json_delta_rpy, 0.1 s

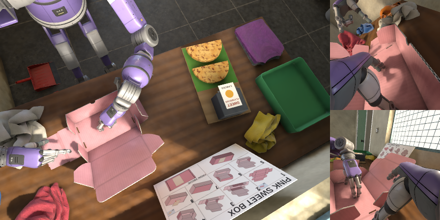R 565 -227 132, -6 56 -83, 72 60 35, 72, tips 15 -12 123, 15 106 124, 6 44 74, -10 40 66. L 534 -18 14, 3 -3 -100, -18 98 -4, 96, tips 16 12 122, 24 -106 124, 6 -106 125, -10 -40 67. Base. Camera 776 39 843, -20 20 -96, 49 87 8

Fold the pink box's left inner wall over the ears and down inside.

{"right": {"position": {"x": -1.2, "y": 1.3, "z": -1.1}, "rotation": {"roll": 1.3, "pitch": -3.3, "yaw": 1.2}}}
